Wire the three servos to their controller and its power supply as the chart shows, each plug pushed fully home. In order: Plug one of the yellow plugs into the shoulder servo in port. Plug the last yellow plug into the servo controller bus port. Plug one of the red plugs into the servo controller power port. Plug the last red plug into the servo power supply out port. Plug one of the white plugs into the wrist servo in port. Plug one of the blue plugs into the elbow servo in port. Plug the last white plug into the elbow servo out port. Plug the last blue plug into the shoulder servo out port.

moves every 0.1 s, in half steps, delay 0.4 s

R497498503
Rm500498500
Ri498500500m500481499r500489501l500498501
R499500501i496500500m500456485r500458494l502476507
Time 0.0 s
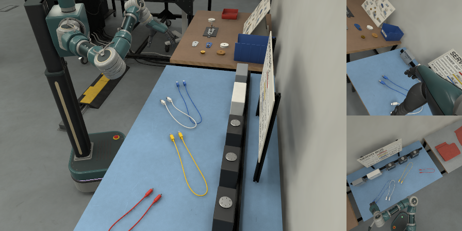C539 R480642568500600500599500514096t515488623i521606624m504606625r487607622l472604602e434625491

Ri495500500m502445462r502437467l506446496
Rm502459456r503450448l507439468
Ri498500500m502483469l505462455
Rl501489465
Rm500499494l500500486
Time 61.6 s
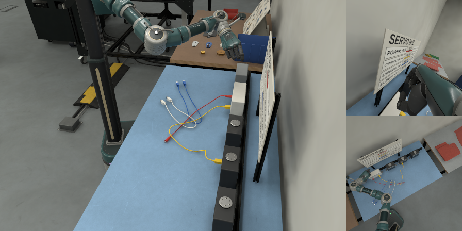C539 R574646525539587470503466406014t517527606i517567608m507544574r490541566l478539559e478620529

B494474519
B495480515
B497486510
B498492506
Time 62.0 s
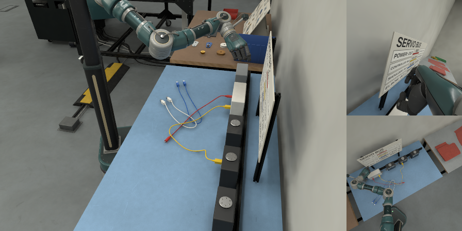C539 R579646523542587473511466407014t517527606i517567608m507544574r490541566l478539559e484620519

hold
hold
hold
hold
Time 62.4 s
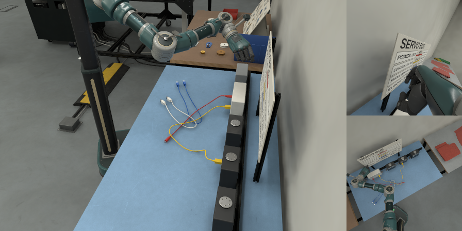C539 R581646522542587474514466407014t517527606i517567608m507544574r490541566l478539559e486620515

hold
R490494496498494516500
R483492494496486531500
R475494488496480545500
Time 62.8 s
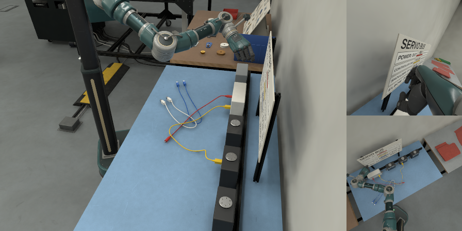C539 R581646522543587474514465407014t517527606i517567608m507544574r490541566l478539559e486620515

R469502482494474555500
R464506479494470561500
R460510478496468559500
R458516479499466559500e494474476
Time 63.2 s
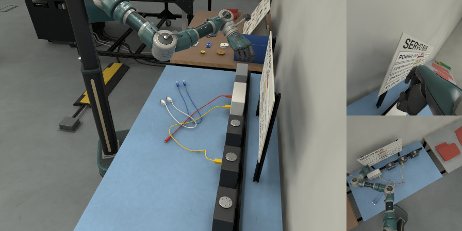C539 R578645520526593475529468410014t517527606i517567608m507544574r490541566l478539559e486617513

R457518478500464558500
R455518476501462557500
R454520478503460555500
R452522476504460554500
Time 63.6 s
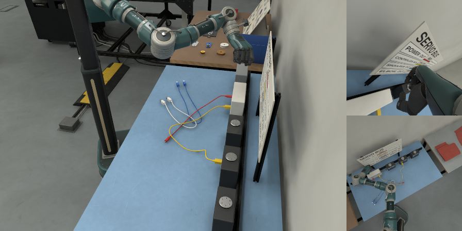C539 R570648516494596474557481420014t517527606i517567608m507544574r490541566l478539559e485614509

R451524478506458552500
R450526476510456551500
R450528476512456550500
R447528476512456550500
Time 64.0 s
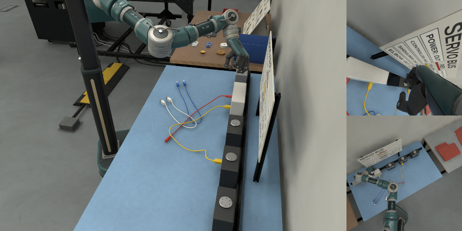C539 R560652510463587468579511440014t517527606i517567608m507544574r490541566l478539559e483610504

R447528476513454548500
R447528476516454546500
R445528477517452544500
R445528477519452543500
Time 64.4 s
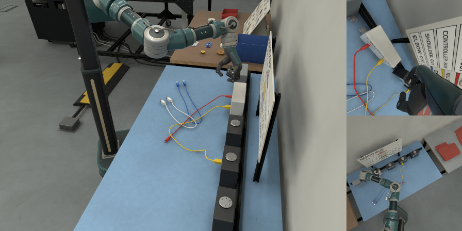C539 R547659504443569456582550472014t517527606i517567608m507544574r490541566l478539559e479608499

R445528477522452540500
R443530477524452540500
R441530476526450539500
R444530476527450537500
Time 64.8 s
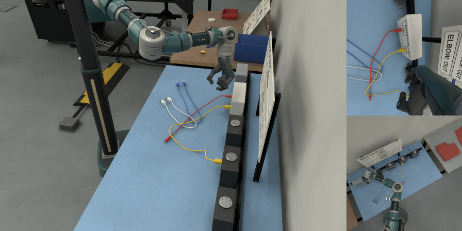C539 R536664497440555443564577507014t517527606i517567608m507544574r490541566l478539559e474607495

R444528476529452536500
R444530476530452535500
R443530475533450532500
R443530475535450531500
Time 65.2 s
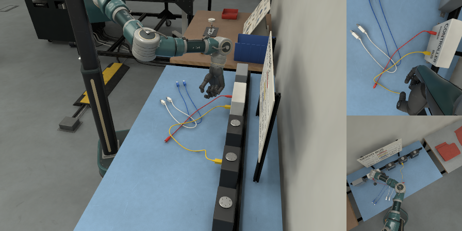C539 R524671491448550431531586540014t517527606i517567608m507544574r490541566l478539559e469606491

R444528473536452529500e482488487
R447530473538452528500
R448530475542454526500
R448532475543454525500
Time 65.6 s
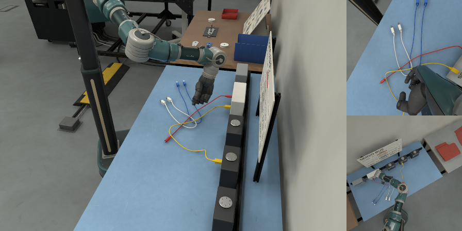C539 R515677486459555427495579561014t517527606i517567608m507544574r490541566l478539559e465606488

R450532473543454522500
R453534473545454521500
R455536473548456521500
R460538478549458520500
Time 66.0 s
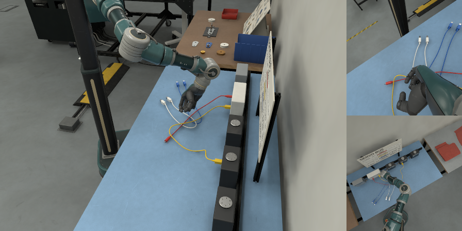C539 R503686480473570434453550573014t517527606i517567608m507544574r490541566l478539559e459603485

R465538481546462517500
R476534487535472511500
R485530493522482506500
R492518500511490503500
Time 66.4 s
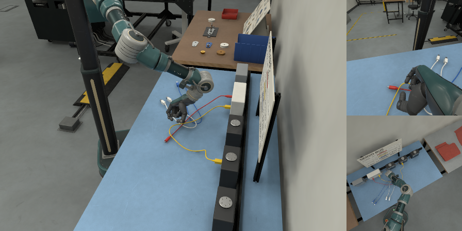C539 R494694475479586454425516564014t517527606i517567608m507544574r490541566l478539559e458605485

R496504501
hold
hold
hold
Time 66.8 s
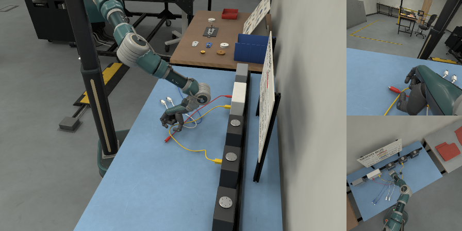C539 R490701473480593468415500553014t517527606i517567608m507544574r490541566l478539559e459610487

hold
hold
R498498504
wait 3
R488508490501502499500
R481520480501504499500
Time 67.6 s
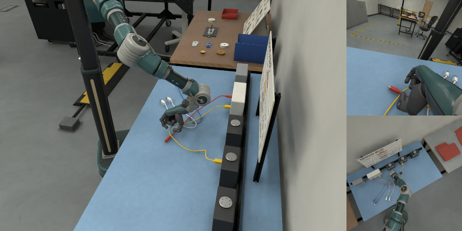C539 R490701473480593468415500553014t517527606i517567608m507544574r490541566l478539559e459610487

R481526480500506500500
R486530488
R492528494499502499500
R496526498
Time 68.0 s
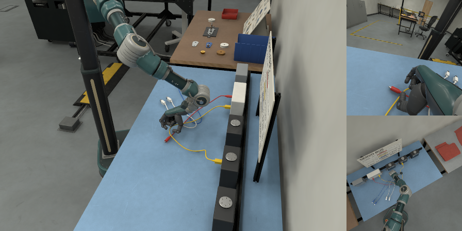C539 R489703471480593469416500554014t517527606i517567608m507544574r490541566l478539559e458610487

R496522501
R497520503500500500500
hold
hold
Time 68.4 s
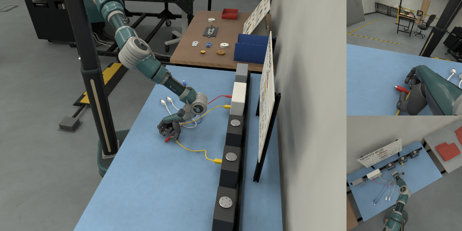C539 R487709469479593469417500556014t517527606i517567608m507544574r490541566l478539559e459614489

hold
R500502500t500504501i500496501
R502500496
Ri501495501
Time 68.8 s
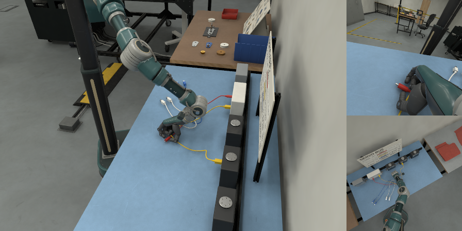C539 R487712469479593469417500556013t518527606i517567607m507544574r490541566l478539559e461617491

Rt500502500i501495500
Rt500502500i501495500
Ri500495500
Rt500503500i500495500
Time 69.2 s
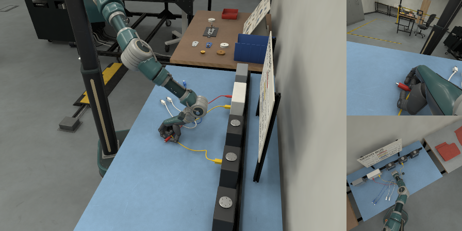C539 R488712468479593469417500556008t517531606i518564608m507544574r490541566l478539559e461617492

Rt500503500i500495500
Rt500502499i500498499
R499500501t501509496i502491495m500500498r500500497l501500498
R499496501t502515492i503486491m500500497
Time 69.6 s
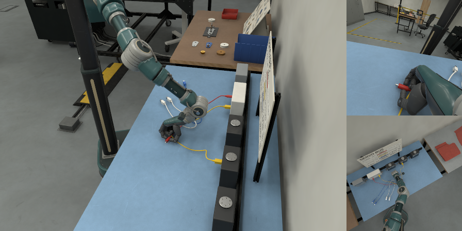C539 R487712468479593469417500556003t518533606i518558608m507544574r490541566l478539559e461617492

R497488503t502517491i503484490m500500497r500500497l501500497
R497476503t501513494i502488494m500500497r500500497
R498466504t501508497i501493497m500500497r500500497l501500498
R500456506m500500497r500500497l500500498
R503450509i501492496m500500497r500500497l500500498
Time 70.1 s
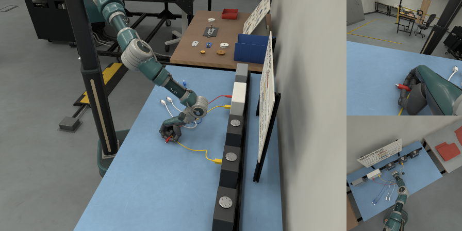C539 R488711468479593469417500556001t518534606i519556607m507544572r490541564l479539557e461616491

R503450511m500500497l500500498
R504458513m500500497r500501497l500501498
R501474507
R500490503m500501498l500501498
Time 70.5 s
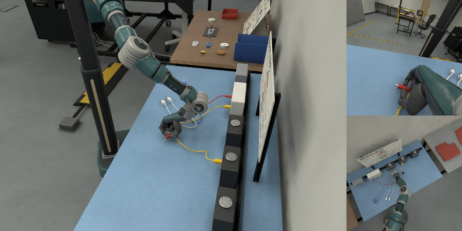C539 R488704469479593469417500556001t518534607i519556608m507544568r490540561l479539555e458610487

Rm500501498r499501498
hold
hold
hold
